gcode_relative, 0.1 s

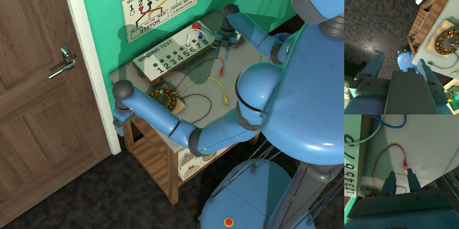R 502 -273 79, -11 29 -95, -87 -48 -5, 33. L 529 296 203, 0 0 -100, 0 -100 0, 94. Base. Camera -153 822 1675, 34 -39 -86, -76 -65 -1

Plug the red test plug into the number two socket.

T1 G91 G1 X-4.0 Y1.1 Z-6.2 A1.4 B1.5 C-0.8 S32.7
